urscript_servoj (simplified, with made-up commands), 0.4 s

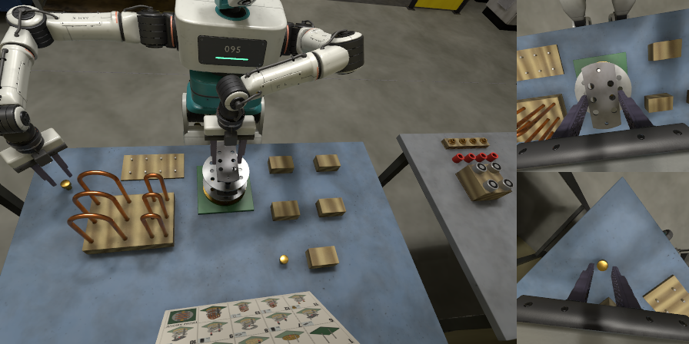R joints 114 81 -121 90 93 -82 -34, 410 -528 69, 0 -1 -100, -66 75 0, 37. L joints 119 7 -108 88 120 -78 76, 426 -21 186, 0 0 -100, -3 100 0, 64. Torso joints 327. Base. Camera 898 -77 872, -52 18 -84, 11 98 15
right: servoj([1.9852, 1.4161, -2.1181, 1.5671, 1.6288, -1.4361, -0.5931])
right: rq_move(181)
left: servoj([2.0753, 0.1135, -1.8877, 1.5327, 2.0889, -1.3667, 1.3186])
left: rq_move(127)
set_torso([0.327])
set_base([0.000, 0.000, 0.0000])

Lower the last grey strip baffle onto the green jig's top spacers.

right: servoj([1.9869, 1.4168, -2.1169, 1.5677, 1.6290, -1.4386, -0.5932])
left: servoj([2.0788, 0.1136, -1.9090, 1.5404, 2.0942, -1.3440, 1.3143])
left: rq_move(150)
set_base([0.000, 0.000, -0.0002])
